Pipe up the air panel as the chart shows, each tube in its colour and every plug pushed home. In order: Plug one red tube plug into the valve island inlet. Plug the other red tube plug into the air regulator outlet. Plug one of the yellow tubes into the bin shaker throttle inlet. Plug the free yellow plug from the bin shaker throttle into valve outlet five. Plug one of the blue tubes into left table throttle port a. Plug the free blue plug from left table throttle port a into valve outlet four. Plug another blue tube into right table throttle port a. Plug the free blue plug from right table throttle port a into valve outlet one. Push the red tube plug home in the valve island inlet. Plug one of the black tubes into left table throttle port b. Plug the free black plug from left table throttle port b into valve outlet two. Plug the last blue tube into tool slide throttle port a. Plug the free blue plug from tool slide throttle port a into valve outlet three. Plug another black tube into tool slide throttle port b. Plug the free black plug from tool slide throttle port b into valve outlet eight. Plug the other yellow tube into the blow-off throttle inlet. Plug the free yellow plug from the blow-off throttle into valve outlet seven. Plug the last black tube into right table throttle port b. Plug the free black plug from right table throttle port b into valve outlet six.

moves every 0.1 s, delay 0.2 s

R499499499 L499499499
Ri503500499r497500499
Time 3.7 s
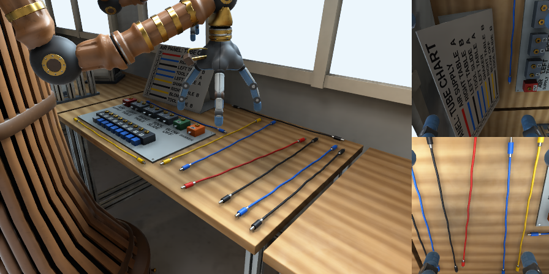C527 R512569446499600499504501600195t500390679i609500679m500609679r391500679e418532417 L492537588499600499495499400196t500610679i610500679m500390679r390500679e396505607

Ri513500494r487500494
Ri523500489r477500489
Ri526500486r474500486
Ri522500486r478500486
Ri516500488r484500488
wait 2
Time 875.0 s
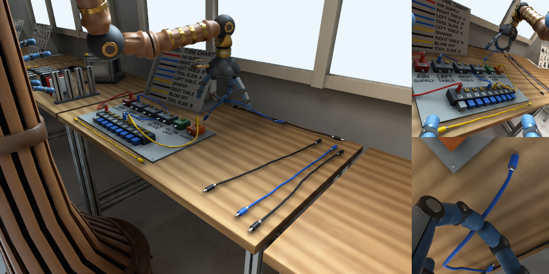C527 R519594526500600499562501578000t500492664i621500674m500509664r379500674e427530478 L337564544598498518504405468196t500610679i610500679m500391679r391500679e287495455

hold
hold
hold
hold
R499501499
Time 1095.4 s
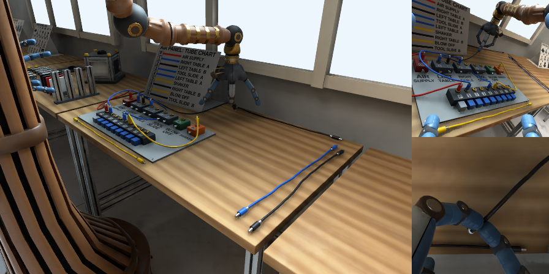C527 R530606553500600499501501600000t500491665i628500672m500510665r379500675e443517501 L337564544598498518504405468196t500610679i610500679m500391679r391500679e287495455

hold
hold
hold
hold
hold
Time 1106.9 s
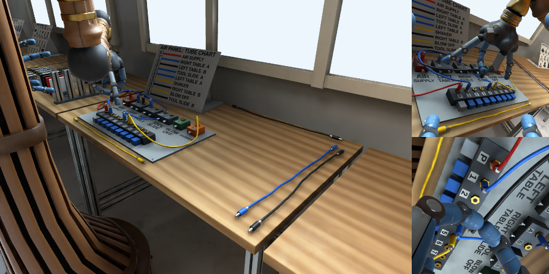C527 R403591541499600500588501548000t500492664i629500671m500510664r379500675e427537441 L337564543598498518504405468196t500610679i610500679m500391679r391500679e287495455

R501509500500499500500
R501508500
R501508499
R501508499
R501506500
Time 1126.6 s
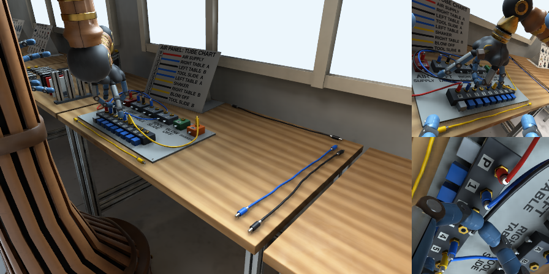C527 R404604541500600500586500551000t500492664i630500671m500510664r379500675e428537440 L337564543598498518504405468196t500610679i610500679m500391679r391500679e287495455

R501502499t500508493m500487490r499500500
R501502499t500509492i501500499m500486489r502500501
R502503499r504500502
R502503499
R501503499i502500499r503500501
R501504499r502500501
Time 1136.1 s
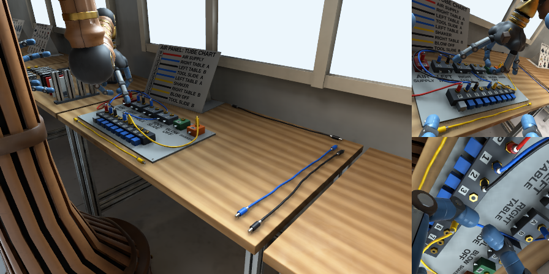C527 R411588534500600501581500559013t500483663i639500663m500516662r360500663e431537435 L337564543598498518504405468196t500610679i610500679m500391679r391500679e287495455

R525499485500488500500r497500497e516497484
R529500481500488500500
R533500479500488500500
R537499479500488500500r496500496
R539499477499488500500e520492476
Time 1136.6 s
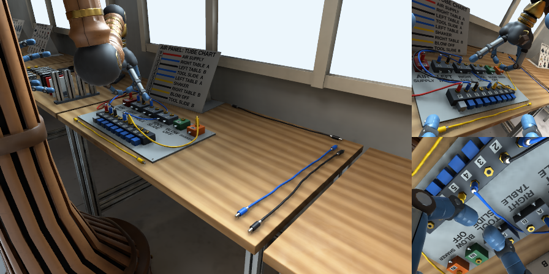C527 R424586526500600500566500575016t500482663i646500658m500517662r357500660e438536426 L337564543598498518504405468196t500610679i610500679m500391679r391500679e287495455

R541500475499488500500
R543500475500487500500
R544500475500487500500e521488472
R545499474500488500500
R546499474500488499500
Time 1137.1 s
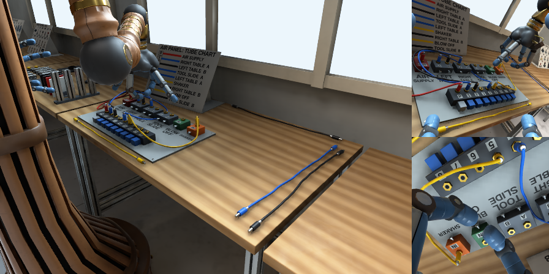C527 R446585512499600500546500589016t500482663i646500658m500517662r357500660e448531412 L337564543598498518504405468196t500610679i610500679m500391679r391500679e287495455

R546500474500488499500e521484473
R546501474500488500500
R545500474500487500500e521481475
R543500474500487500500
R540500476500488499500
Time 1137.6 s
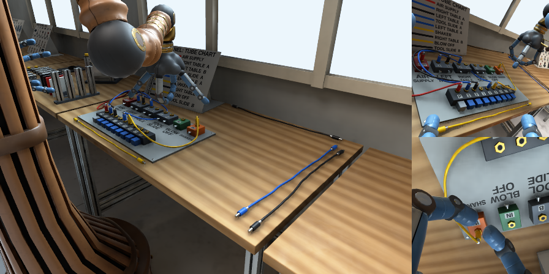C527 R471585498499600500524500597016t500482663i646500658m500517662r357500660e459523397 L337564543598498518504405468196t500610679i610500679m500391679r391500679e287495455

R538499478500489499500e518480481
R538499478500489500500
R539501477500490500500
R540503477500490500500e516480484
R537504478500491499500
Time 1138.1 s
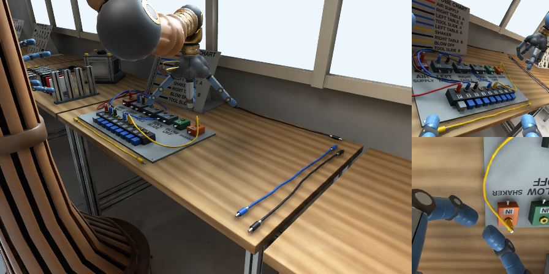C527 R493585484499600500501500600016t500482663i646500658m500517662r357500660e469512385 L337564543598498518504405468196t500610679i610500679m500391679r391500679e287495455

R523502487500495499500
hold
R499499501
hold
hold
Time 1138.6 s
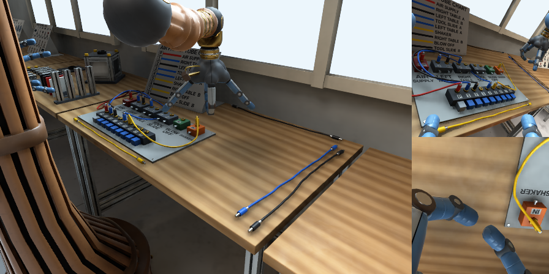C527 R506587477500600500490500600016t500482663i646500658m500517662r357500660e475505379 L337564543598498518504405468196t500610679i610500679m500391679r391500679e287495455

hold
R499500501
hold
hold
hold
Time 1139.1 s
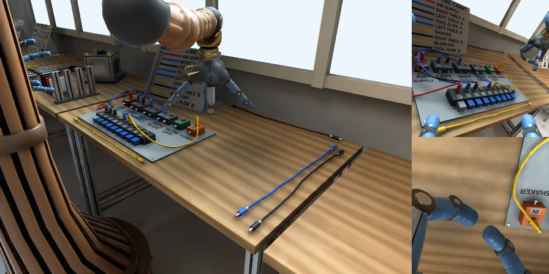C527 R506587477500600500491500600016t500482663i646500658m500517662r357500660e475505379 L337564543598498518504405468196t500610679i610500679m500391679r391500679e287495455

R517501492500495500500
R535503482500491500500
R542505477500490500500e517480490
R541507477500490500500
R541507478500490500500e506491496
R539506479500490499500e498500498
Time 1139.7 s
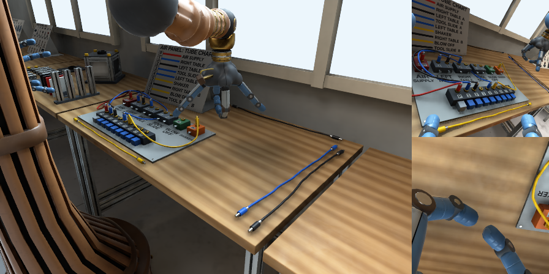C527 R517588471500600499480501598016t500482663i646500658m500518662r357500660e479500376 L337564543598498518504405468196t500610679i610500679m500391679r391500679e287495455

R536506480500490499500
R535507480500490499500e503499501
R533508481500490499500e498504504
R529510483500490499500
R527509484500490499500
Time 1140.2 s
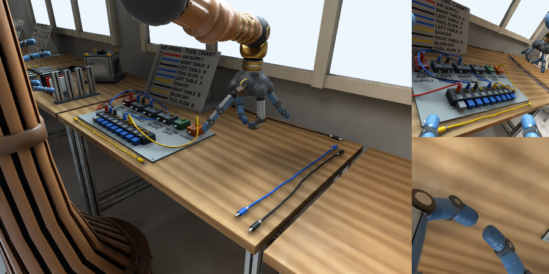C527 R539592459499600499461501592016t500482663i646500658m500518662r357500660e483496376 L337564543598498518504405468196t500610679i610500679m500391679r391500679e287495455

R526508485500491499500
R526509486500492499500e502505507
R525511486500493499500e499510510
R524512485500493499500
R524512484500493499500
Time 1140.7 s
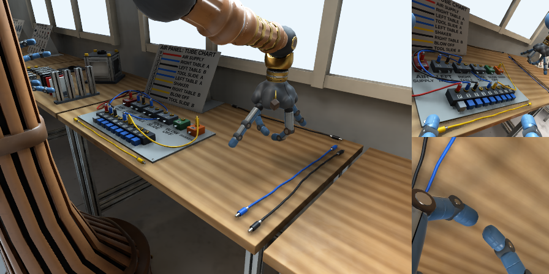C527 R554598450499600499445500584016t500482663i646500658m500518662r357500660e486496378 L337564543598498518504405468196t500610679i610500679m500391679r391500679e287495455

R522514486500493499500
R520514487499493499500
R517513489500493499500
R513513491500493499500
R508514493500494499500
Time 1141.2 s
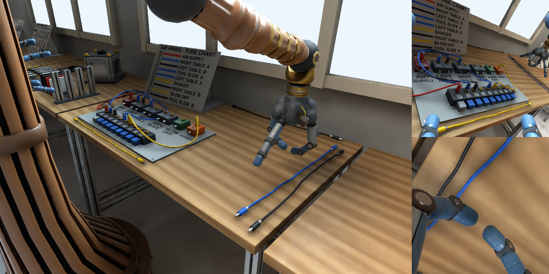C527 R567606441499600499434500575016t500482663i646500658m500518662r357500660e491495383 L337564543598498518504405468196t500610679i610500679m500391679r391500679e287495455

R504514495500495499500
R502513497
R501513498
R500513499
R500512500
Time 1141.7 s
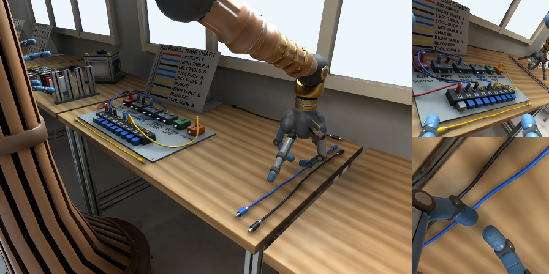C527 R572614438500600500427500568016t500482663i646500658m500518662r357500660e494496388 L337564543598498518504405468196t500610679i610500679m500391679r391500679e287495455

R499509500
R499506499
hold
hold
hold
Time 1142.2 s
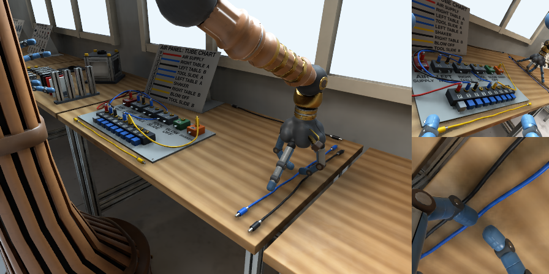C527 R572620437500600500427500568016t500482663i646500658m500518662r357500660e494498391 L337564543598498518504405468196t500610679i610500679m500391679r391500679e287495455

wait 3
R499498500
hold
hold
R500499501
R499499500
R494499497
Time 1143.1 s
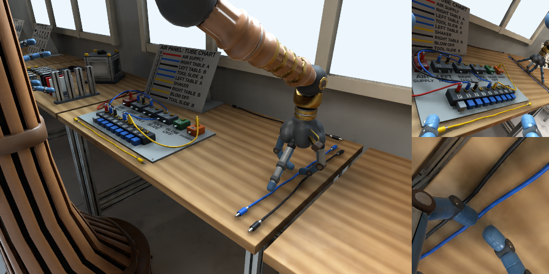C527 R572620437500600500427500568016t500482663i646500658m500518662r357500660e494498391 L337564543598498518504405468196t500610679i610500679m500391679r391500679e287495455

R488499493500501500500
R484499489500502500500
R482499486500502500500
R482500486500502500500
R485500487500502500500
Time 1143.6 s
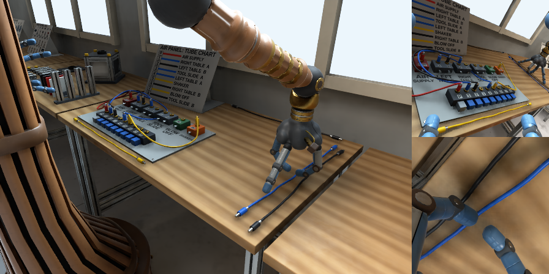C527 R568620434500600499428501570016t500482663i646500658m500518662r357500660e490498387 L337564543598498518504405468196t500610679i610500679m500391679r391500679e287495455

R487500490500502500500
R490500492500502500500
R492502494500502501500
R493504495
R494505495499501500500
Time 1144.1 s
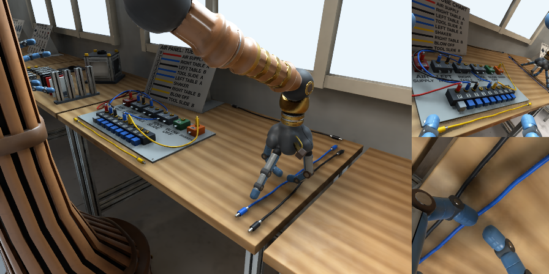C527 R561620428501600500431501572016t500482663i646500658m500518662r357500660e483499379 L337564543598498518504405468196t500610679i610500679m500391679r391500679e287495455

R496505496
R498504499500501500500
R499503501
R500502501
R500501501
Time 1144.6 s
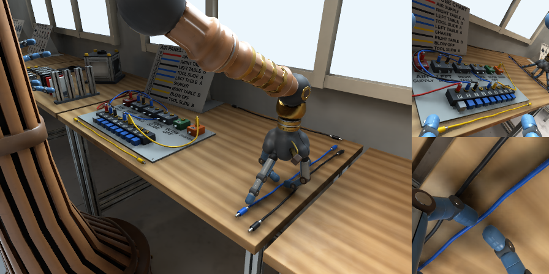C527 R558623425500600499432501574016t500482663i646500658m500518662r357500660e481500379 L337564543598498518504405468196t500610679i610500679m500391679r391500679e287495455

R500500501
hold
hold
Rt500503500m500498501r497500498
Rt500505500m500496501
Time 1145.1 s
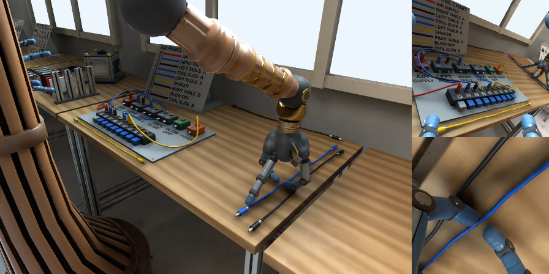C527 R558624425500600499432501574016t500482663i646500657m500518662r357500660e481501379 L337564543598498518504405468196t500610679i610500679m500391679r391500679e287495455

Rt500505500m500495500
Rt500505500m500494500
Rt500505500m500494500
Rt500505500m500495500
Rt500505500m500494500
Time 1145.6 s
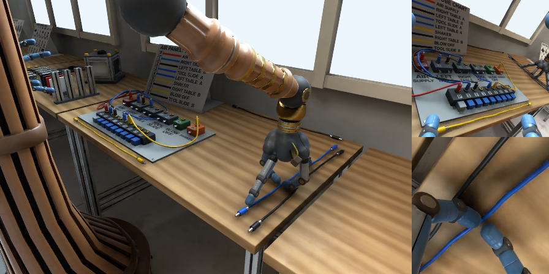C527 R558624425500600499432501574006t500488663i646500657m500513663r354500658e481501379 L337564543598498518504405468196t500610679i610500679m500391679r391500679e287495455

Rt500505500m500493501
Rt500505500m500493500
Rt500503497i499500501m500495496r501500501
Rt500506494i494500505m500491493r506500506
Rt500506494i493500506r508500506
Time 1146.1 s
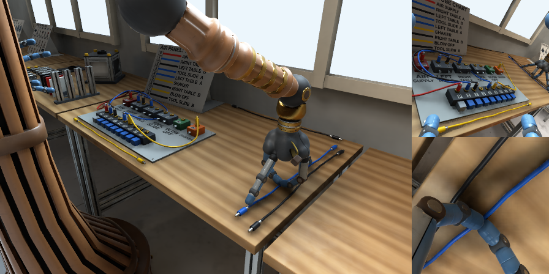C527 R558623425500600499433501574000t500492666i646500657m500508666r354500657e481500379 L337564543598498518504405468196t500610679i610500679m500391679r391500679e287495455

Ri492500506r508500506
Ri492500506r508500506
Ri492500506r508500506
R500499501i492500506
R499496501i492500506r508500506
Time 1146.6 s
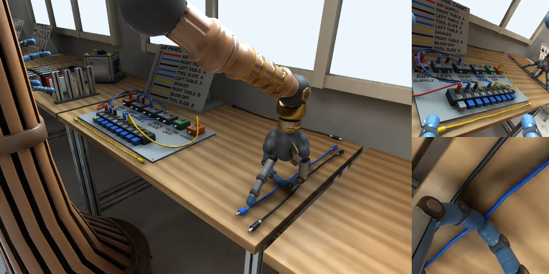C527 R558623425500600499433501574000t500492665i639500663m500508665r361500663e481501379 L337564543598498518504405468196t500610679i610500679m500391679r391500679e287495455

R498493501i492500505r508500505
R497491502i492500505r508500505e496500497
R497492503t500504497i492500505m499493495r507500505
R495495504i492500505r508500504
R493497507r506500503
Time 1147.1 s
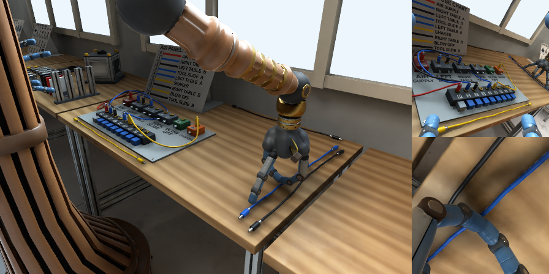C527 R558621426501600499432501574000t500494663i629500670m501506664r371500670e480500378 L337564543598498518504405468196t500610679i610500679m500391679r391500679e287495455

R491498510t500502499i497500501m500497497r501500500
R489499513i506500496r493500496
R487500516i512500493r488500493
R485500518i514500491r488500492
R484499519i511500493r490500493
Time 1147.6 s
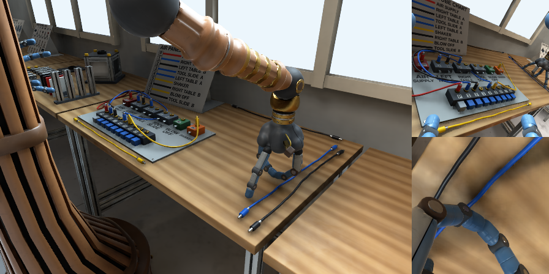C527 R554619430501600499433501574000t500494663i623500674m501506664r376500673e478501377 L337564543598498518504405468196t500610679i610500679m500391679r391500679e287495455

R484498519i507500495r493500495
R484499519i504500497
R485499518i502500498r497500498
R486499518
R487499517
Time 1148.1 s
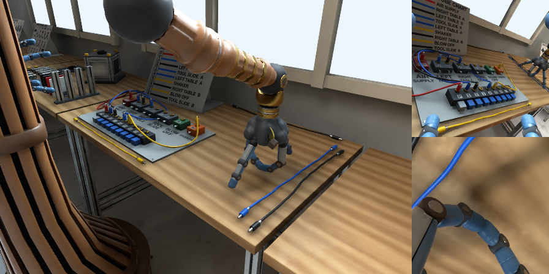C527 R546619440501600499433501574000t500494663i639500664m501507664r361500664e475503378 L337564543598498518504405468196t500610679i610500679m500391679r391500679e287495455

R486500516
R487500516
R487500516
R487500517
R487500517
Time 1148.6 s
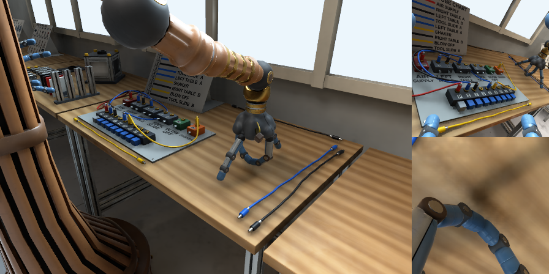C527 R539619449501600499433501574000t500494663i640500662m501507664r360500662e474506380 L337564543598498518504405468196t500610679i610500679m500391679r391500679e287495455

R487500516
R487499516
R490499513
R494500508
R497500504
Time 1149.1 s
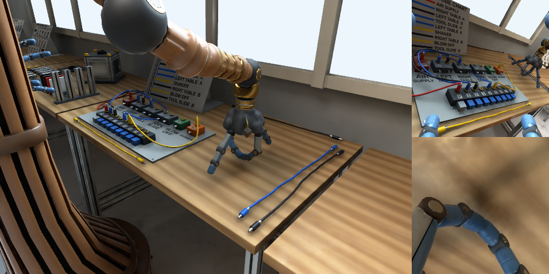C527 R532619457500600499432501574000t500494663i640500662m501507664r360500662e472509383 L337564543598498518504405468196t500610679i610500679m500391679r391500679e287495455

hold
hold
hold
hold
hold
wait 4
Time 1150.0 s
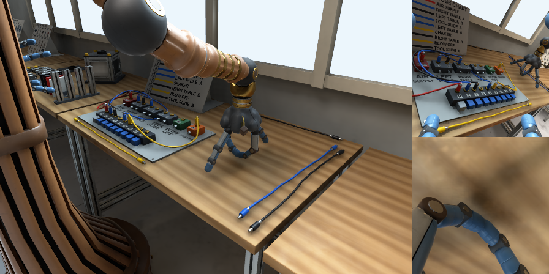C527 R531619460500600499432501574000t500494663i640500662m501507664r360500662e472509384 L337564543598498518504405468196t500610679i610500679m500391679r391500679e287495455

hold
R499499501
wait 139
R499497494t500501499i501500500m499497497
R499494486t500498499i502500498m499501497r498500499
R499492478t500492499i504500497m499507498r496500497
R499491474500499500500t500489500i504500496m500510499r495500495
R501490471i505500496m500509500
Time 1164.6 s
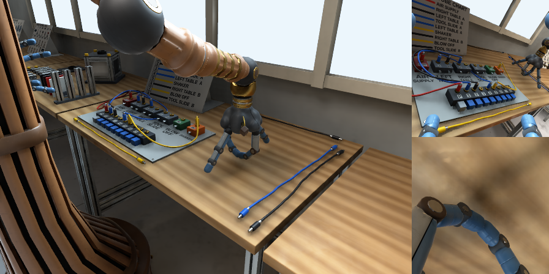C527 R531618456501600499432501574000t500493663i641500662m500508663r359500662e471508381 L337564543598498518504405468196t500610679i610500679m500391679r391500679e287495455

R501490472i505500496m500506501
R500493472t500498500i504500496r495500496
R500495473500499501500i502500498r495500496
R501497473i502500498
R500498473500499500500
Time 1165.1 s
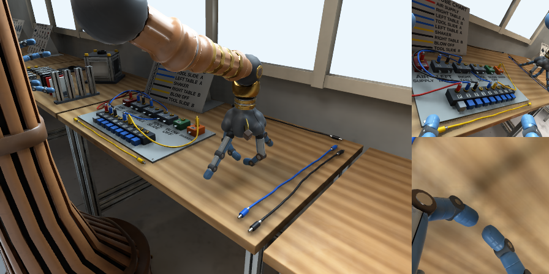C527 R531613440501600499432501573015t500483663i644500659m500517663r358500661e467502370 L337564543598498518504405468196t500610679i610500679m500391679r391500679e287495455

R500499470
R500499468500499500500
R501499467e487494487
R501500467500499500500e479503492
R501501470
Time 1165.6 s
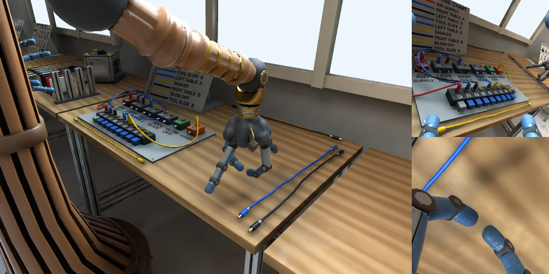C527 R531613423501600500430501572016t500482663i644500659m500517663r354500658e462497362 L337564543598498518504405468196t500610679i610500679m500391679r391500679e287495455

R501502472499499500500e490497494
R502502474
R502502478500499500500e490502497
R502502482500499500500e488507501
R502502487499499500500e490507503
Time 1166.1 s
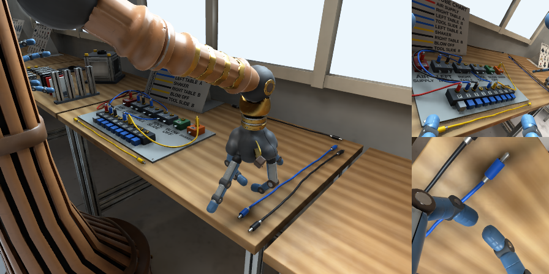C527 R532614407501600500429501570016t500482663i644500659m500517663r354500658e454496358 L337564543598498518504405468196t500610679i610500679m500391679r391500679e287495455

R503504492
R502508495
R502507497
R502505499500500500500
hold
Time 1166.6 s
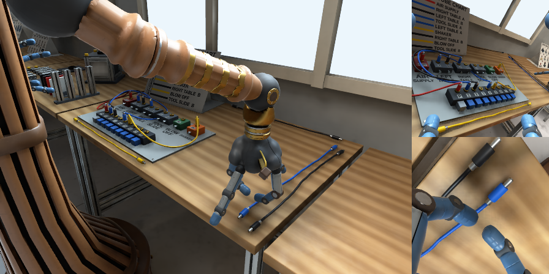C527 R533617401500600499428501569016t500482663i644500659m500517663r354500658e451498359 L337564543598498518504405468196t500610679i610500679m500391679r391500679e287495455

hold
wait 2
R500500501
hold
R500502502
R501504503
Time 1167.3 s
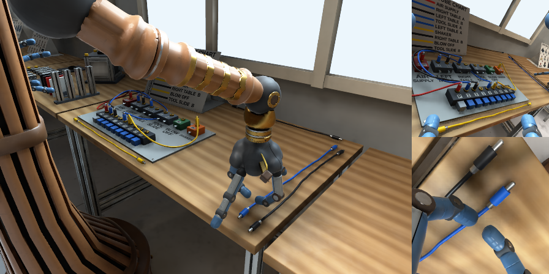C527 R534618401500600499428501569016t500482663i644500659m500517663r354500658e451499359 L337564543598498518504405468196t500610679i610500679m500391679r391500679e287495455

R501506503
R500506502
R499506501
R499505500
R500505500
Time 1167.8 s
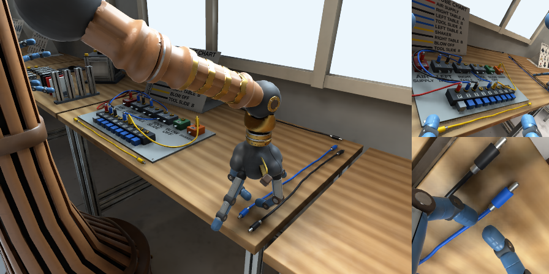C527 R534621401500600499428500569016t500482663i644500659m500517663r354500658e452500361 L337564543598498518504405468196t500610679i610500679m500391679r391500679e287495455

R500504500
R500503501
R500502501
R500502501
hold
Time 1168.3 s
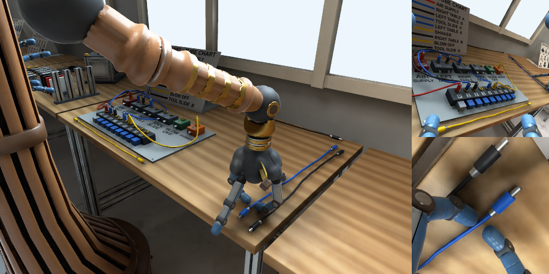C527 R534623401500600499428501569016t500482663i644500659m500517663r354500658e453501362 L337564543598498518504405468196t500610679i610500679m500391679r391500679e287495455

hold
R500500501
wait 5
R500500502
hold
hold
hold
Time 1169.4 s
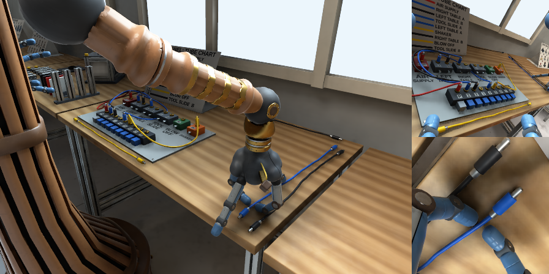C527 R534624401500600499428501569016t500482663i644500659m500517663r354500658e453501362 L337564543598498518504405468196t500610679i610500679m500391679r391500679e287495455

Rt500505500i502500498m500495500
hold
Rt500505500m500495500
Rt500505500m500495500
Rt500505500m500495500
Rt500505500m500495500
